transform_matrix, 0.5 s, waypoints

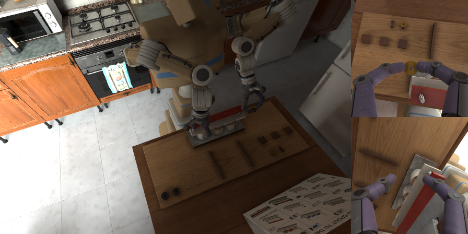R 466 -129 208, -1 0 -100, -94 -35 1, 45, tips 0 -31 146, 0 31 146. L 456 160 196, 53 10 -84, 18 -98 0, 16, tips 0 18 130, 0 -14 131. Base. Camera 860 -330 963, -55 14 -82, 35 94 -7
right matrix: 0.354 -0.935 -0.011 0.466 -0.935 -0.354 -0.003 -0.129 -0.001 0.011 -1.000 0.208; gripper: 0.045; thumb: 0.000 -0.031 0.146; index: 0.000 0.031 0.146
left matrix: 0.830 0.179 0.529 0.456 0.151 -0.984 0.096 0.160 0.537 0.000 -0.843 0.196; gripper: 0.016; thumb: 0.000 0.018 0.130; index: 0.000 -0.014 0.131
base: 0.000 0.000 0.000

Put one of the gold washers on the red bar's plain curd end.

right matrix: 0.610 -0.781 0.132 0.518 -0.762 -0.624 -0.171 -0.198 0.216 0.003 -0.976 0.182; thumb: 0.000 -0.032 0.146; index: 0.000 0.030 0.146
left matrix: 0.841 0.140 0.522 0.408 0.120 -0.990 0.073 0.132 0.527 0.001 -0.850 0.203; gripper: 0.001; thumb: 0.000 0.015 0.128; index: 0.000 -0.008 0.128
